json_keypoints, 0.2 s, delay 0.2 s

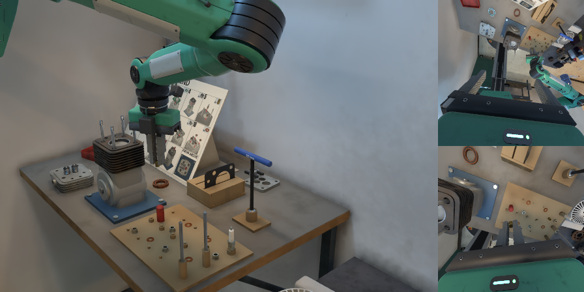R 374 -255 168, 0 0 -100, 28 -96 0, 10. L 604 -60 559, -55 -7 -83, -1 -100 9, 110. Base. Camera -348 -987 610, 74 56 -38, 60 -80 -1
{"right": {"points": [373.8, -255.3, 287.9, 369.9, -241.1, 167.9, 378.1, -269.7, 167.9]}, "left": {"points": [669.8, -52.3, 658.5, 602.8, -125.2, 564.5, 604.3, 4.3, 553.0]}, "base": [0.0, 0.0, 0.000]}

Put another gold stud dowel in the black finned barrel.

{"right": {"points": [364.5, -163.1, 356.2, 360.3, -149.7, 236.2, 368.0, -176.5, 236.2]}, "left": {"points": [669.5, -52.5, 658.3, 602.6, -125.4, 564.3, 604.0, 4.1, 552.8]}}
